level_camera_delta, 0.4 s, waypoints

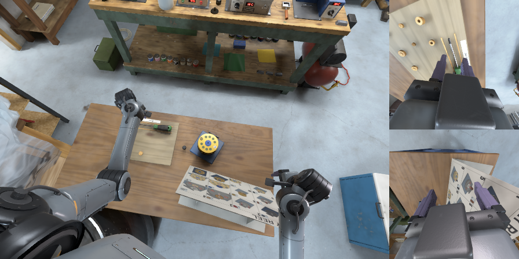R 330 713 39, 0 100 0, 5 0 -100, 94. L -289 828 394, 1 100 0, 58 0 81, 37. Base. Camera 912, 0 93 38, 100 0 0

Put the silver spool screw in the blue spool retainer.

R500500500 L399520540500494500500
